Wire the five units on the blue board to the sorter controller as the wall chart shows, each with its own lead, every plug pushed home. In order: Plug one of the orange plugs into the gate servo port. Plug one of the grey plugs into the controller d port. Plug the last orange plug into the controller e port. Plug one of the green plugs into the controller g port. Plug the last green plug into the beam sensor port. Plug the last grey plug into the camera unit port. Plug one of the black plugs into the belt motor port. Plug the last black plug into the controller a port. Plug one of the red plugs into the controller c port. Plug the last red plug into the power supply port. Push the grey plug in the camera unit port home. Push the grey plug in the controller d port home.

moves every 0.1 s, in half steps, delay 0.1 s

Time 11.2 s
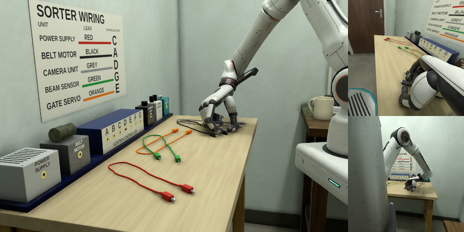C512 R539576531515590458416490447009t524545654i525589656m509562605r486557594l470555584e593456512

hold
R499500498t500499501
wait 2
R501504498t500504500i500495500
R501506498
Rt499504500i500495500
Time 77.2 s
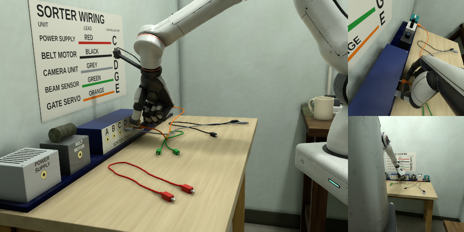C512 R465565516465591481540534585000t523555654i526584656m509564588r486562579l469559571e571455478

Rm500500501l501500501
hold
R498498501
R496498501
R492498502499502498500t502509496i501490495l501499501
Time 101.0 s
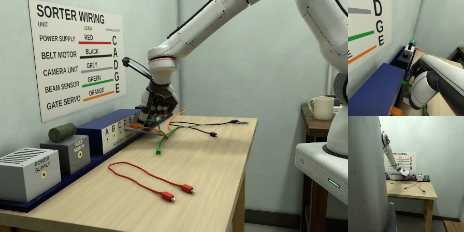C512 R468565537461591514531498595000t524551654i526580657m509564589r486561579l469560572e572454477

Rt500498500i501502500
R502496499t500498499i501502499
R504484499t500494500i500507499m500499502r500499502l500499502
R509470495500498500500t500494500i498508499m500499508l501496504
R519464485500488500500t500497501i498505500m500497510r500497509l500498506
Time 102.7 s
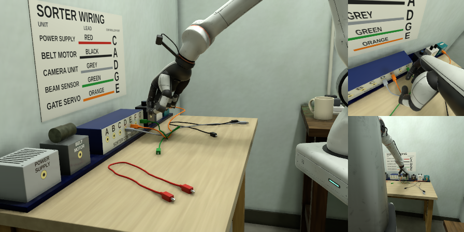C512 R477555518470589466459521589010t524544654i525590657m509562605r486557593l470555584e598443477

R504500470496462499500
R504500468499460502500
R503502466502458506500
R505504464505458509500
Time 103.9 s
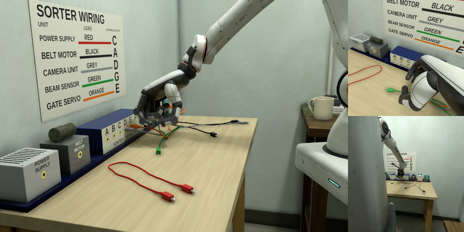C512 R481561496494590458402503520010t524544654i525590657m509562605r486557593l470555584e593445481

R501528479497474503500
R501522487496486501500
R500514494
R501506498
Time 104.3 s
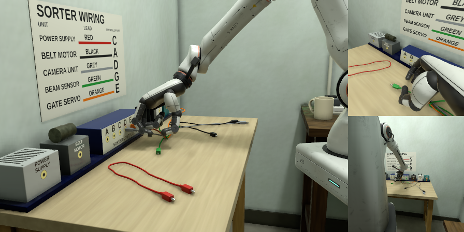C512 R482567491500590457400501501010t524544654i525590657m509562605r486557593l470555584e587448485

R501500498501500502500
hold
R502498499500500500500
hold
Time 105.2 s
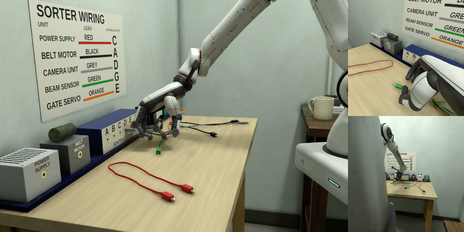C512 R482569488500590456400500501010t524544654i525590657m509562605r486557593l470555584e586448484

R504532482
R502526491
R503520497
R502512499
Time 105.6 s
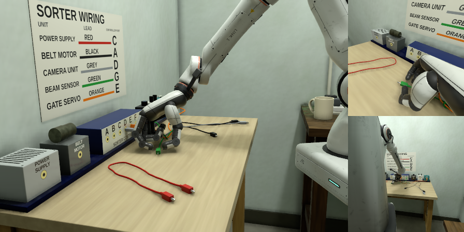C512 R482575484500590456400500501010t524544654i525590657m509562605r486557593l470555584e584449484

hold
hold
hold
R502502499t500502500i500497500
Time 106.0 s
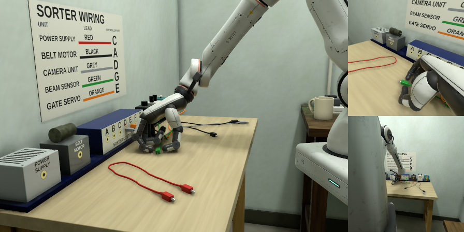C512 R482576484500590456400500501010t525544654i525589656m509562605r486557593l470555584e583449484

R502504499t500504500i500495500
hold
Rt499503501i500496501
R502504499i500496501
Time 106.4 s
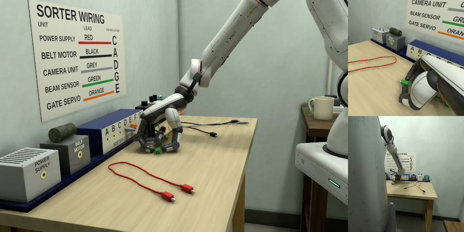C512 R482576484500590456400500501005t525547654i525585656m509562605r486557593l470555584e583449485

Rt499502500i500495500
Rt499503500i500495500
Rt499500500i500498500
Rt500506498i501493497m500500498r500501499l500500499
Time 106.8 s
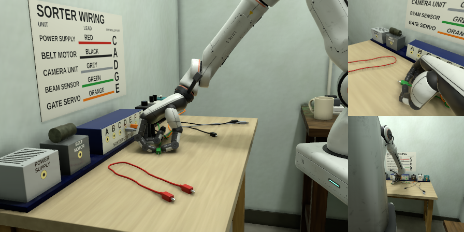C512 R482576484500590456400500501001t525549654i526581657m509562605r486557593l470555584e583449485

R502502499t501515493i503486492m500500495r500500496l500500496
R506492498t502521490i504481488r500500496l501500496
R512478497i504481489m500500495r500500496l501501496
R538472494t501516493i502484492m500500495r500500496l501501496
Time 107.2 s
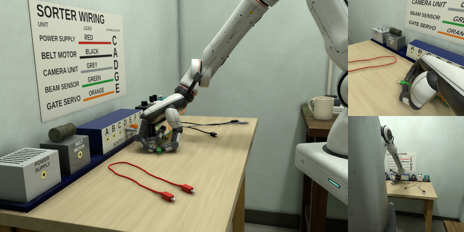C512 R483576484500590456400500501000t525550654i527579656m509562601r486557590l470555581e583449484

R567476495500502500500t501512495i502488494r500501496
R589474501500508500500t501509496i502491495m500500496r500501496l500501497
R596470512501516498500t501511495i502489494m500500496r499501496l500501497
R594468525502526493500t501513494i502487493m500500496r499501496l500501497
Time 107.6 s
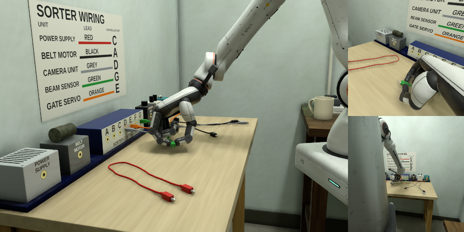C512 R495571483498590457400500504000t525550654i526579657m510562596r487558585l470557577e596444480

R586468537505532488500t502515493i503485492m500501496r499501497l500501497
R575470548508536483500t502517492i503484490r500502498l500501498
R560474552509534479500t503519491i504482489m500502498r500502498l500501498
R543478553508530475500t502520490i504481488l500501499
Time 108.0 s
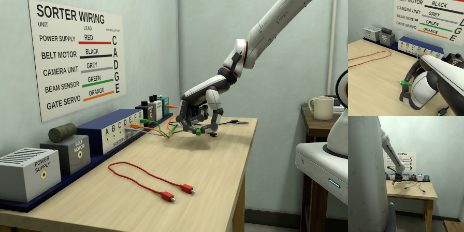C512 R514564491493592461404505529000t524550654i526579657m510563590r486559581l469558573e619440468

R534478557510530475500r499502499
R527478563509532473500t503520490
R523480570507534471500
R518480584505538474500
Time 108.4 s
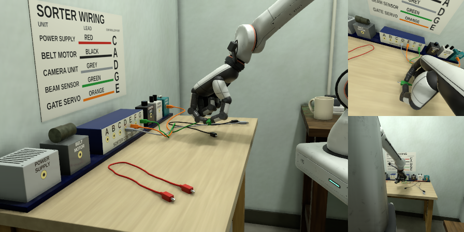C512 R523559504500594467417518552000t524551654i527579657m510564589r485561579l469559572e626441463

R515480595504542476500
R513482602502546483500
R507486604502550493500
R501488603505552503500
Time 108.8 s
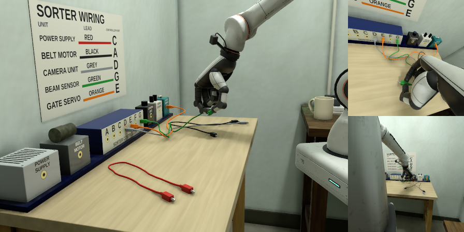C512 R527555523504594466441529575000t524551654i527579657m510564589r485561579l469559572e621440466

R497492596507550512500
R491496589513548517500
R487498582516546521500
R482502571517540518500
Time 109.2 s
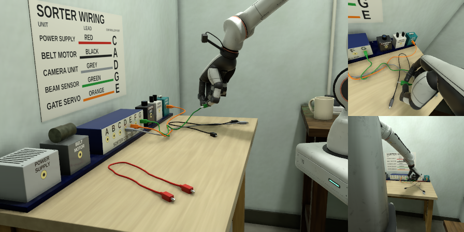C512 R525554545484594471471523593000t524551654i527579657m510564589r485561579l469559572e616440470

R481504559516534514500
R477506552514530515500
R474508548514528513500
R471510547513528511500
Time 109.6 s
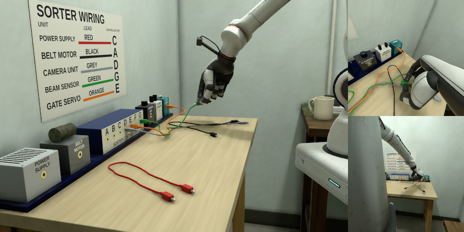C512 R520555559467593487494512599000t524551654i527579657m510564589r485561579l469559572e613441474

R463512547513528509500
R453516550512528507500
R442522553512528507500
R434526549507528504500
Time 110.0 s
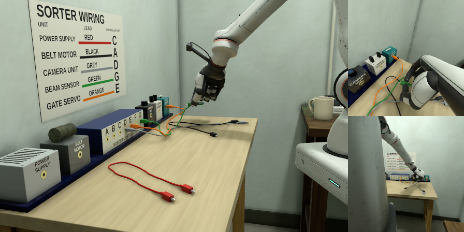C512 R512558571460591502514504599000t524551654i527579657m510564589r485561579l469559572e603442481

R436528540505524503500
R448524528504514501500
R458520520504508501500
R472510512
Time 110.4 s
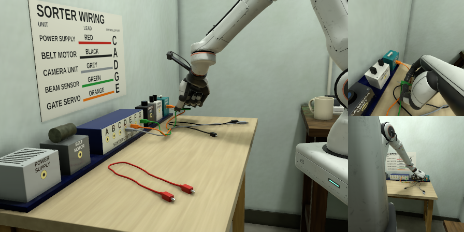C512 R498564580459591512530501595000t524551654i527579657m510564589r485561579l469559572e588449490

R485506506m500500499
R494500502t502518492i502482490
Rt502514494i502486493m500500498r500501498l500501499
Rt501509496i498490495
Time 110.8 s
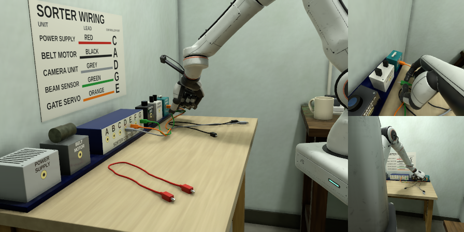C512 R494566582459590513531500595000t525551654i530579657m510564589r485561579l469559572e584451492

Rt501510496r500500499
Ri500489494m500500501l501499501
hold
R498498501500504500500
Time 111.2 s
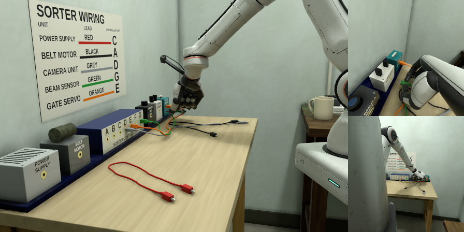C512 R494566582459590514531500595000t524551655i526579657m510564587r486561578l468560571e584451492

R488496501500514500500
R480494501499520498500
R478496502499518498500t502512494i502488493r500500501
R480496501500512500500t502515493i502486492
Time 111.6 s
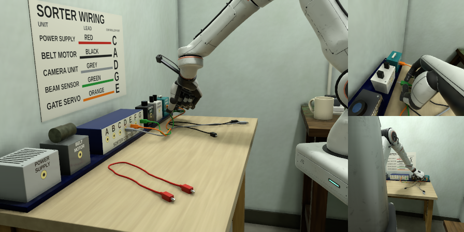C512 R492565583461590517540500592000t524551655i526579657m510564588r486561579l468559572e580453492

R484498502500506500500t502517492i503484490
R488498503t503519491i504482489
R490498503r500500499
R492496502t502514494i502486492m500500499r500501498l500501499
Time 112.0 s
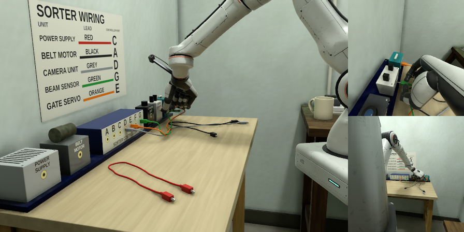C512 R488565584462591519545500589000t524551655i527579657m510564588r486561580l468559572e576455493

Rt502510495i502489494
Rr499501499l501500500
Rm500500501r499500500
hold
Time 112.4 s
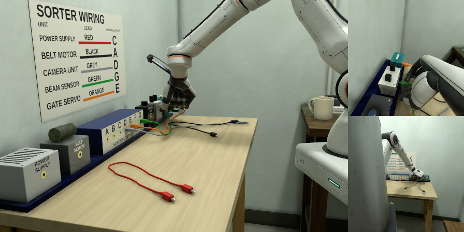C512 R487565584462591519545500589000t524551655i526579657m510564588r485562578l468560571e576456494

R500498500
R496498501
R492498502500502500500t502511495
R492498500500504500500t503514494i503487492
R491498498500506500500t503516493i503485491
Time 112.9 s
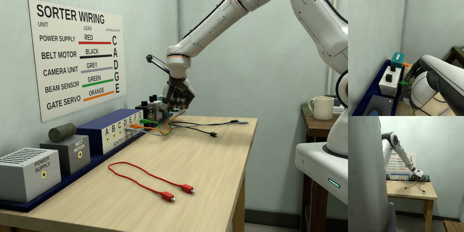C512 R486565584462591519546500589000t523551654i526579657m510564589r485561579l468560571e575456494

R492500500500506500500t503518492i503483490
R492500500500506500500t504520491i504481489
R489498499500506500500t504522489i504479487
R489500499500508500500
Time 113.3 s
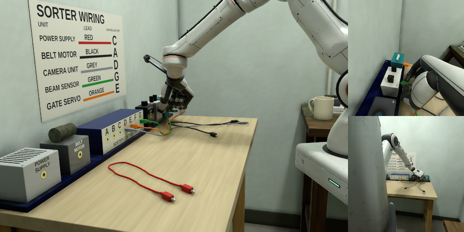C512 R485565584463591521550500587000t522551654i526579657m510564589r485561579l468560571e573457494

R488500501500508500500
R488500501500508500500t505521490i503479487
R488500501500506500500
R488502501500506500500
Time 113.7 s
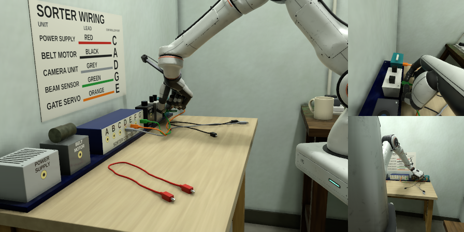C512 R484565584464590523555500583000t520552654i527580658m510564589r485561579l468560571e571459494

R488502501500508500500
R486502502500506500500
hold
R490500503499494498500
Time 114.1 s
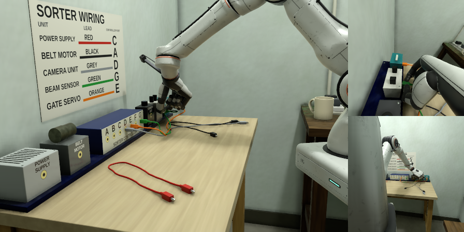C512 R484565584465590525559500581000t519552653i526580658m510564589r485561579l468560571e570460494

R495500503499484498500
R499500502500482500500
R499500502500488500500
R496500501
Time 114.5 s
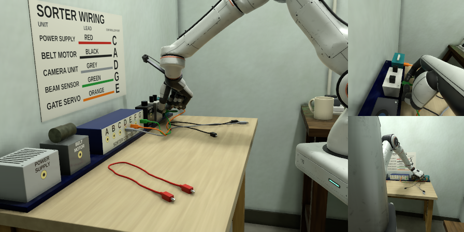C512 R484565585463590521550500586000t520552654i526580658m510564589r485561579l468560571e572458494

hold
hold
R498500499t505512495i503486493
R501500498t501502499i501497499l500500501
Rt500499500i500501500l500500501
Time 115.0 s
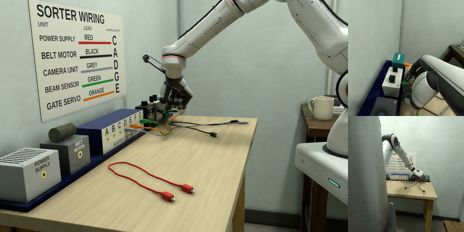C512 R484565584463590521550500587000t520552654i527580658m510564589r485561579l468560571e573458494

Rt499498500i499502500l501500500
R502500499500494500500t500498500i499502500l501500500
R504498501500486500500t500497500i499502500
R506496500501482502500t501495500i499506499m500499505r500498503l501498503
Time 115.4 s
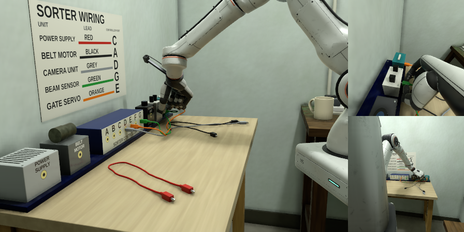C512 R484565585462590520547500588002t520549654i525582658m510564589r485561579l468560572e573457494

R506496500501480502500t503496501i500505499m500498510r500498505
R508498500501482502500t504499501i500502499m499497511r501497510l501497508
R506498500501484502500m499500509l501499504
R504498499501490502500m499500506r500499504l502497505
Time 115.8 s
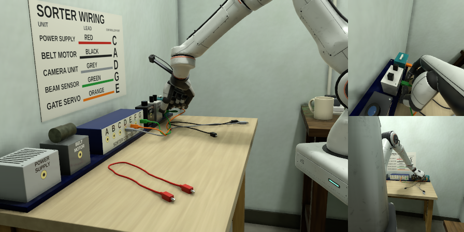C512 R485565584459590514534500594007t523546655i525587657m509561600r486558587l469556578e577455494

R502496499500496500500m500500503r500500503l501498504
Rm500500503r500500503
R502498499r500500503l500500502
Rt500503500i500496500r500499503l500501502
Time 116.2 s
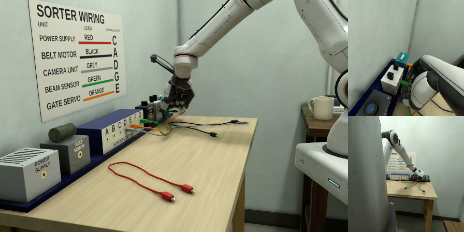C512 R485565584459590513531500595006t524546655i525587657m509561604r486558592l470554583e578454494

Rt501505500i501494500
Ri501494500r500500501
Rt500499500i500494499
Ri500497499
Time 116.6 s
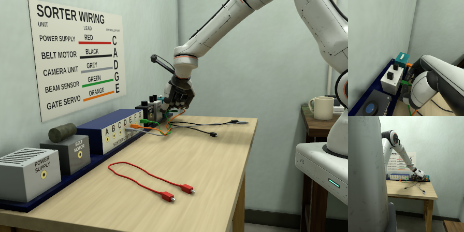C512 R485565584459590513531500595000t524550655i526582658m509561605r486557594l469555584e578454494

Rt501506497i501493496m500500498r500500498l501500499
Rt502516493i503487492m500500496r500500496l501501496
Rt503521490i504482489m500500495r500500496
Rm500500495r500500496l501501496
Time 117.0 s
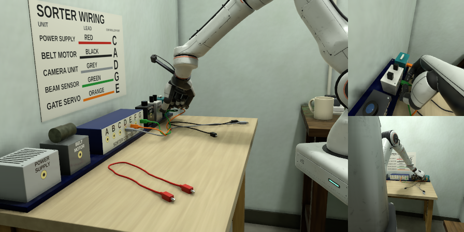C512 R485565585459590513531500595000t524551654i526579656m509562602r486557591l470556582e578454494

Rt503520490i504481489m500500495r500500496l501501497
Rm500500496r500500496l501501497
R500498500500502500500m500500496r500501496l500501497
R499498498500506500500m500500496r500501496l500501497
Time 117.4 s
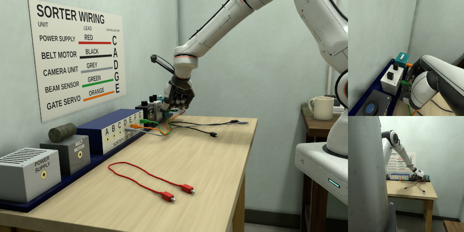C512 R485565585459590513531500595000t524551654i526579656m509562596r486557586l470557577e578454494

R495496497501508502500m500500496r499501496l500501497
R494498500500506500500m500501496r499501496l500501497
R492498500500506500500
R487496499500508500500m500502498r500502498
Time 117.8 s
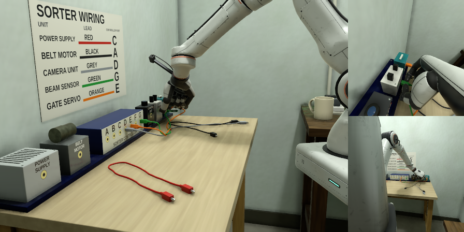C512 R485565585459590515536501593000t523551654i526580656m509562591r486558581l469559573e577455494

R485498500502508499500
R484498500502506499500
R484498500500506500500r499502499l500501499
R484498502500506500500
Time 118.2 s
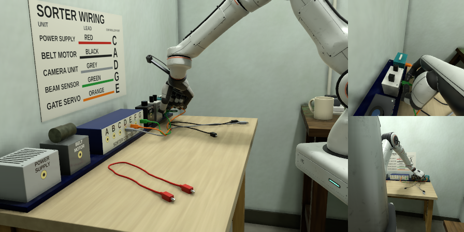C512 R484565585460590518542500591000t521552653i526580657m509564589r486560580l469559573e575456494

R486498502500506500500
R489498499500506500500
R490498501
R490498501500496500500
